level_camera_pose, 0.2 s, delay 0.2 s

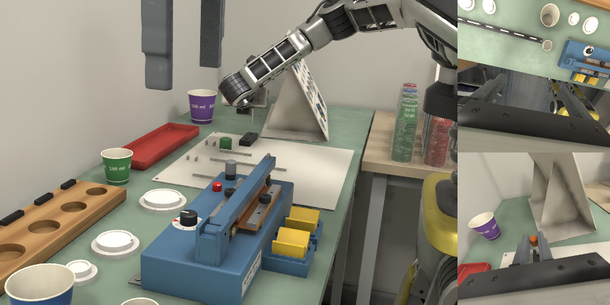R 77 328 1394, 25 35 90, 97 -4 -25, 16. L -33 79 477, 0 100 0, 31 0 95, 110. Base. Camera 1261, 1 32 95, 100 -4 0
R519582599525535590597496475016 L492520369500600500531500595110 B500500500

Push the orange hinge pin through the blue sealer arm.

R518578590501553585599488507000
